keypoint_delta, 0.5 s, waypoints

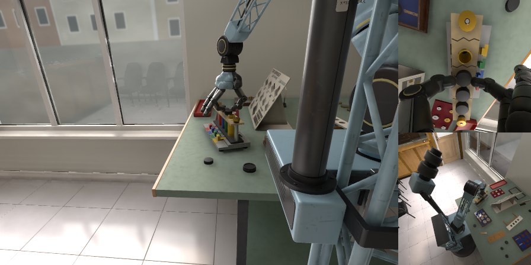R 119 298 987, -2 100 0, -98 -3 -19, 28, tips 0 -28 158, 30 112 167, 0 23 160, -30 112 167. Base. Camera 441, -2 38 93, 100 5 0

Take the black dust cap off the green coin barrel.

R500480500486500497514500503t500508497i500493505m500488495r500489506
